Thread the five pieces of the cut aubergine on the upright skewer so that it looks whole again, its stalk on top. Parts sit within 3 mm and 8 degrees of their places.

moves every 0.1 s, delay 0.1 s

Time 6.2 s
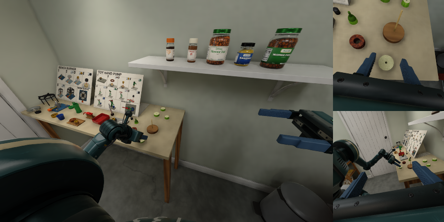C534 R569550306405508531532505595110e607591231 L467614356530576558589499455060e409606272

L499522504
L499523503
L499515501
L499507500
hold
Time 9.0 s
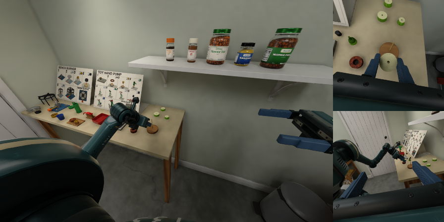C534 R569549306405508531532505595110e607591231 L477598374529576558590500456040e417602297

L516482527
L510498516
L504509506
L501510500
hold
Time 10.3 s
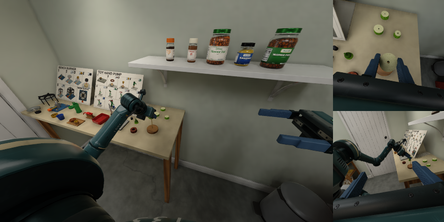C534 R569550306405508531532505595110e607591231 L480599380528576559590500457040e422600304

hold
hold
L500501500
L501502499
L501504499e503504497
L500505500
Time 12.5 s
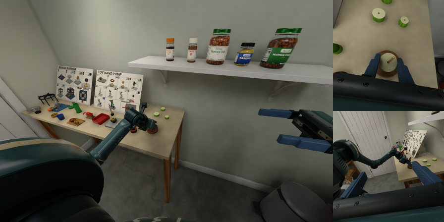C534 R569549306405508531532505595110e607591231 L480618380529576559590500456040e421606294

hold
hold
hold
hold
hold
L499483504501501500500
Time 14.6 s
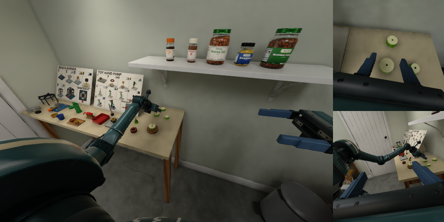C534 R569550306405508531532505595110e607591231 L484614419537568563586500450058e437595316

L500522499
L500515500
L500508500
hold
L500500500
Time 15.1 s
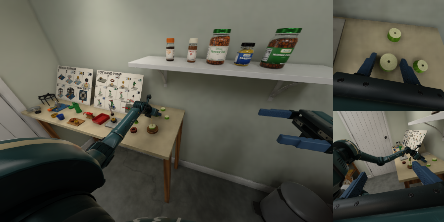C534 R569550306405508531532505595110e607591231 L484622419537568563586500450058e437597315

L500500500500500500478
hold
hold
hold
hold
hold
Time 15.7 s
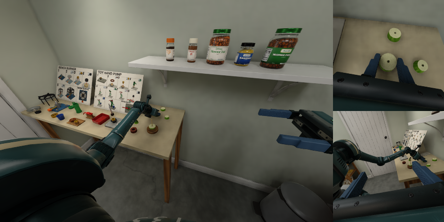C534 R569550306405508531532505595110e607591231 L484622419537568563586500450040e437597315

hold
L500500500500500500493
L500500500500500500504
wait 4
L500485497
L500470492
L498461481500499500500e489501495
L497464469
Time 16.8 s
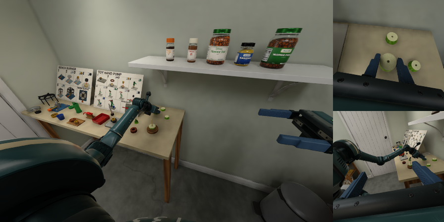C534 R569550306405508531532505595110e607591231 L484612415537568564587500450039e434596314

L497470460500499500500
L497477454500499500500
L496482451
L496484450499499500500
L495486453e485508479
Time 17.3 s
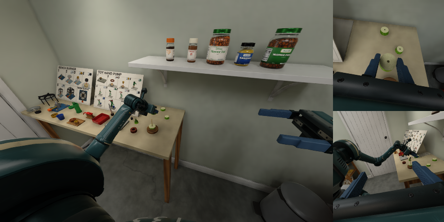C534 R569549306405508531532505595110e607591231 L482599391535568565588500452039e423600304

L496489459499499500500
L498498474
L499507488
L500508497
hold
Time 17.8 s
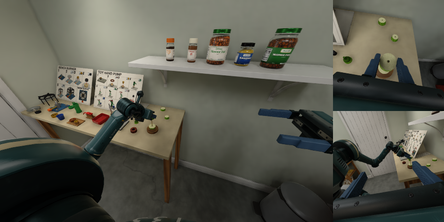C534 R569549306405508531532505595110e607591231 L480598379535568565588500453039e420603298

hold
L500501500
L500502501
L500504501
L500505500
L500505500
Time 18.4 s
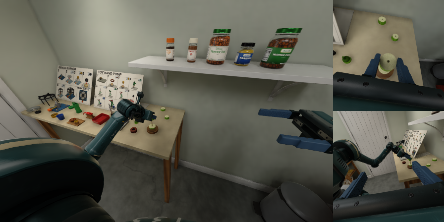C534 R569549306405508531532505595110e607591231 L480600380535568564588500453039e420603297

L500505500
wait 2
L500500500
hold
L500501500
L500506500
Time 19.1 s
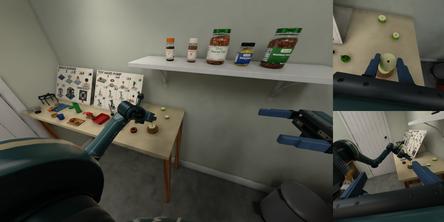C534 R569549306405508531532505595110e607591231 L480601380535568564588500453039e419604296

L500513500
L500521499
L500525499
L500523500
L500517501
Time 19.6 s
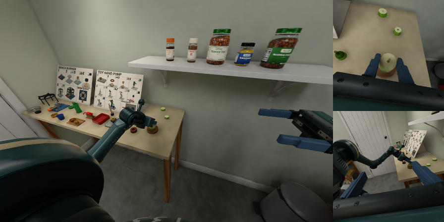C534 R569549306405508531532505595110e607591231 L480611380535568565588500453039e419606291

L500511500
L500505500500500500517
hold
L500501500
hold
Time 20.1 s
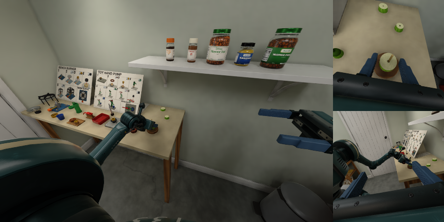C534 R569549306405508531532505595110e607591231 L480614380535568564588500453056e419607290

hold
hold
L502488507501499500500
L504477516501498500500
L507477530500496500500
L509485541500496500500
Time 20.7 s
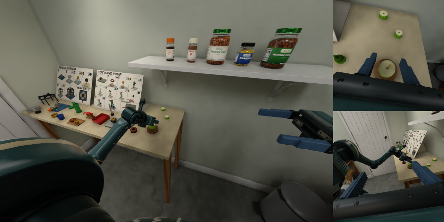C534 R569549306405508531532505595110e607591231 L483607389532568566590500456056e423605298

L511491548501496499500
L512494550501496499500e531488532
L513495550500496500500e533486531
L514495549501496500500e527480532
L514498548501496500500e518472532
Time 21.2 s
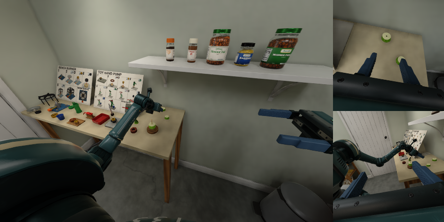C534 R569550306405508532532505595110e607591231 L489604412528567568592500462056e438597315

L513503548501496500500e514466532
L511511546501496500500e517468527
L509519542501496499500e522472522
L507522532501497499500e521478516
L505521522501498500500e517484511
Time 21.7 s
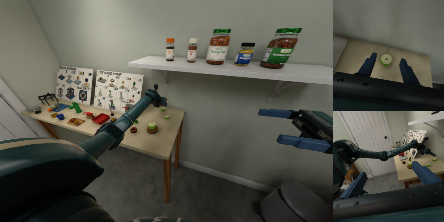C534 R569550306405508532532505595110e607591231 L494611434524567571595500468056e448581328

L503514511e510492505
hold
hold
hold
L499512500500499500500
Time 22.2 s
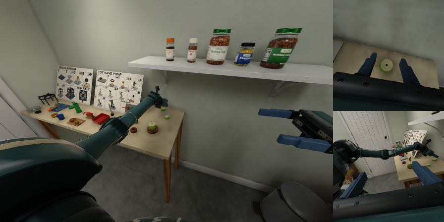C534 R569549306405508531532505595110e607591231 L495614437523566571595500469056e451579330

L500521500
L500523499
L500515499
L500508499
hold
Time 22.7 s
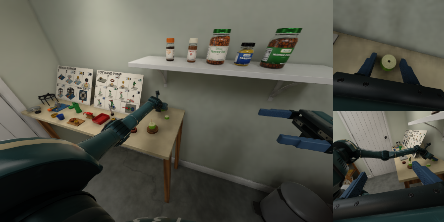C534 R569549306405508531532505595110e607591231 L495622436523566571595500470056e452581329

hold
L500500500500500500475
hold
hold
hold
hold
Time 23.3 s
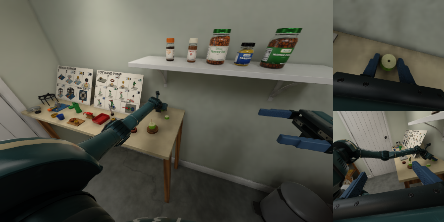C534 R569549306405508531532505595110e607591231 L495622437523566571595500470038e452581329

hold
hold
L500500501500500500491
hold
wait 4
L498486493500501500500
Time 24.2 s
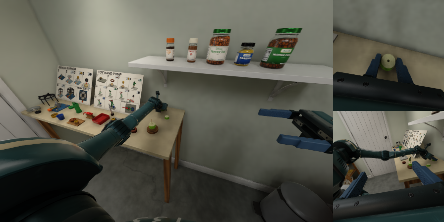C534 R569549306405508531532505595110e607591231 L495622437523566571595500470037e453581329

L496472483500502500500
L492468470500502500500
L490474458500503500500
L488479451500503500500
L487481448499503499500
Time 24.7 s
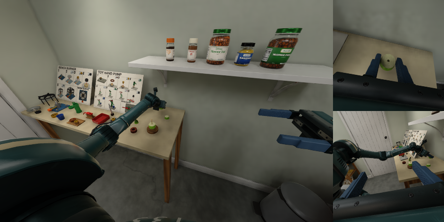C534 R569549306405508531532505595110e607591231 L491609420525566571594500466037e432586322

L487482447499503500500
L487482448499503500500
L487483449499503500500
L487484450499503500500
L487486451500503500500
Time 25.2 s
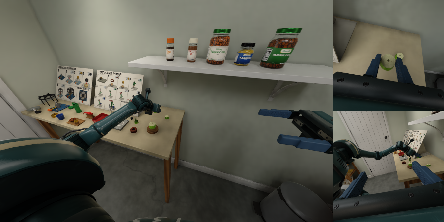C534 R569549306405508531532505595110e607591231 L484599393529566569592500461036e410583312

L488489456e469486480
L493498470499501500500
L498507485499501500500
L500507495
hold
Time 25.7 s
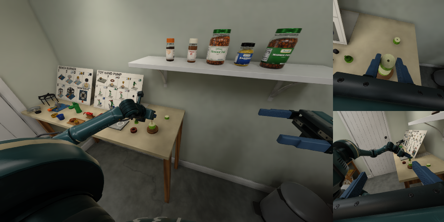C534 R569550306405508531532505595110e607591231 L480599380531566568591500459036e401579305

hold
hold
L500502499
L500503498
L500504498
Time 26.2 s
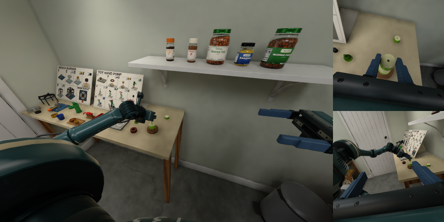C534 R569550306405508531532505595110e607591231 L480599380531566568591500459036e400580305

L500504499
L500505499
L500505499
L500503500
hold
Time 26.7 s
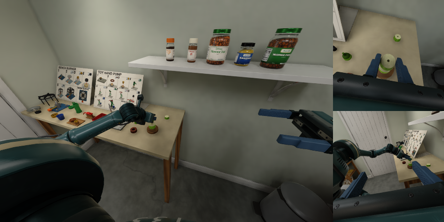C534 R569550306405508531532505595110e607591231 L480601379531566568591500459036e400580304

hold
hold
L499509500
L499517500
L500522500
L500520500
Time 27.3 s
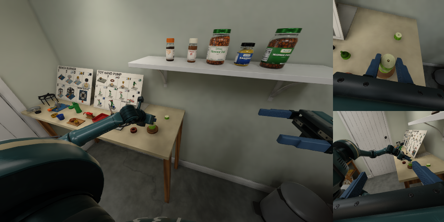C534 R569550306405508531532505595110e607591231 L480606379531566568591500459036e400582302

L500513500
L500506500500500500517
hold
hold
hold
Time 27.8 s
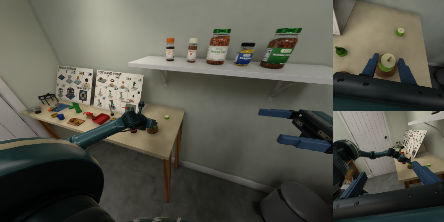C534 R569550306405508531532505595110e607591231 L480611379531566568591500459053e401584301

hold
hold
L505488506500502500500
L511478513499503501500
L519479525498504501500
L526489535498506501500
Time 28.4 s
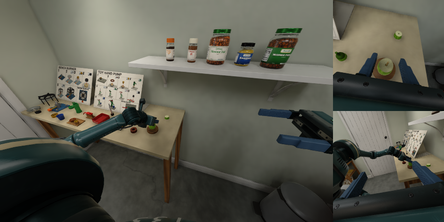C534 R569549306405508531532505595110e607591231 L483605383532567567590500457053e406584307

L531498540498507501500
L531504540499506501500
L529513539499506500500
L526520537499506500500
L520524529499505501500
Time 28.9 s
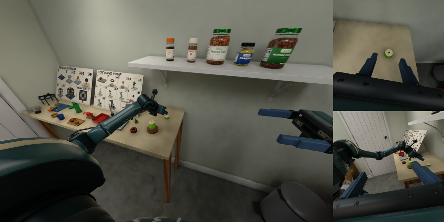C534 R569550306405508531532505595110e607591231 L498607403538570560585500447053e427586320

L514522520499504501500
L507514510
hold
hold
hold
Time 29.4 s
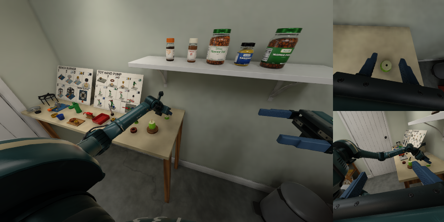C534 R569550306405508531532505595110e607591231 L504614410541571558582500443053e434587322

L500511500
L500520499
L500522498
L500514498
L500507499
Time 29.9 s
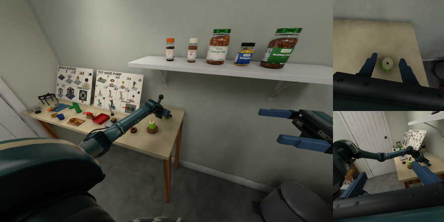C534 R569550306405508531532505595110e607591231 L504621410540571558582500443053e434589320

hold
hold
L500500500500500500473
hold
hold
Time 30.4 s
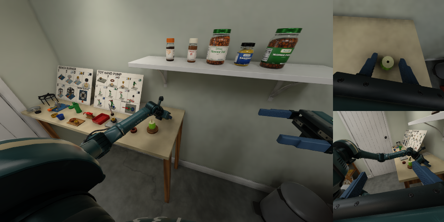C534 R569550306405508531532505595110e607591231 L504622410540571558582500443039e434589320

hold
hold
L500500500500500500492
hold
hold
L500500500500500500504
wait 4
L496487496500499500500
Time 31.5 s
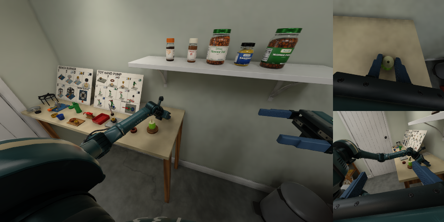C534 R569550306405508531532505595110e607591231 L504622410540571558582500443030e434589320

L492474491
L485467482500498500500
L479469473500497500500
L475472467500497500500
L474475465500498500500
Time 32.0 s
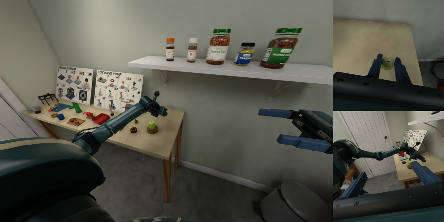C534 R569550306405508531532505595110e607591231 L495607399538570560584500446030e420586317

L473477465499498500500
L473478465499498500500
L475479467499497500500
L479483470
L487495481
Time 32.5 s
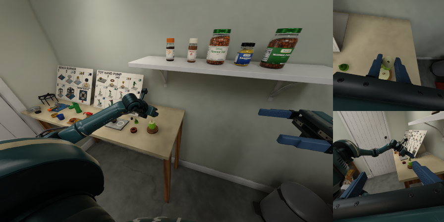C534 R569550306405508531532505595110e607591231 L482596382536571561587500450030e401576309

L494506491
L499508498
hold
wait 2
L499501500
L499503501
